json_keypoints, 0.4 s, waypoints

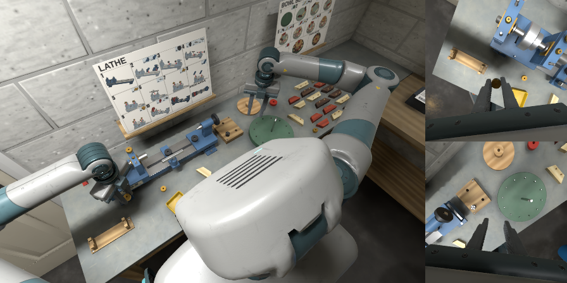R 479 -449 220, 0 1 -100, -73 -69 -1, 40. L 455 163 174, 0 0 -100, 60 -80 0, 24. Base. Camera 49 83 926, 47 -34 -82, -57 -82 1
{"right": {"points": [478.5, -449.8, 339.6, 500.7, -428.4, 219.7, 456.7, -469.8, 219.4]}, "left": {"points": [454.7, 163.2, 294.2, 467.9, 145.6, 174.2, 441.6, 180.5, 174.1]}, "base": [0.0, 0.0, 0.000]}

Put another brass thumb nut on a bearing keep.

{"right": {"points": [401.7, -595.6, 316.9, 424.7, -576.1, 196.9, 379.1, -615.8, 196.9]}, "left": {"points": [505.5, 201.3, 347.6, 514.4, 195.4, 227.6, 498.1, 207.0, 227.5]}, "base": [-0.1, 0.0, 0.000]}
